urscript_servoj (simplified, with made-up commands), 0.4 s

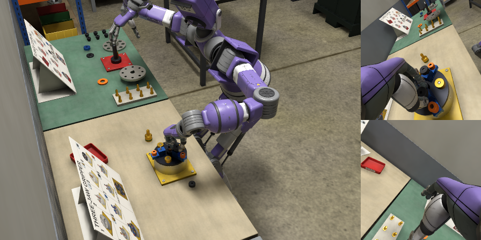R joints 132 48 -51 125 -94 115 -109, 422 -156 331, 0 0 -100, 100 0 0, 96, tips 15 -12 123, 21 106 124, 4 106 125, -13 107 122. L joints 150 87 -116 95 125 -76 -66, 428 391 124, -1 1 -100, -33 94 1, 18, tips 15 -30 124, 24 -62 125, 5 -63 124, -10 -41 58. Torso joints 358. Base. Camera 887 1447 1211, -32 -70 -64, -90 43 -2
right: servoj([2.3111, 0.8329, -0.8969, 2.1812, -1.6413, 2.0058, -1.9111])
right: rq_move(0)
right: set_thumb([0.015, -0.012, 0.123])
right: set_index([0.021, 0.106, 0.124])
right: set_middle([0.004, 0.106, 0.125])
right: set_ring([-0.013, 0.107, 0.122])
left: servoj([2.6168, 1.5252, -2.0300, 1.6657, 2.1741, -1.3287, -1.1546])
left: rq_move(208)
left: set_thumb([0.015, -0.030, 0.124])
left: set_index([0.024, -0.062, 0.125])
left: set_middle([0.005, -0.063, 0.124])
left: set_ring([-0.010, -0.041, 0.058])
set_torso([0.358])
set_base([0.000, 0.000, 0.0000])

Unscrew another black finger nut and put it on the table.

right: servoj([2.3118, 0.8320, -0.8976, 2.1810, -1.6421, 2.0065, -1.9109])
left: servoj([2.5483, 1.7535, -1.8804, 2.0724, 1.5635, -1.0622, -0.0078])
left: rq_move(247)
left: set_thumb([0.019, -0.062, 0.109])
left: set_index([0.021, -0.045, 0.119])
left: set_middle([0.005, -0.048, 0.118])
left: set_ring([-0.010, -0.042, 0.056])
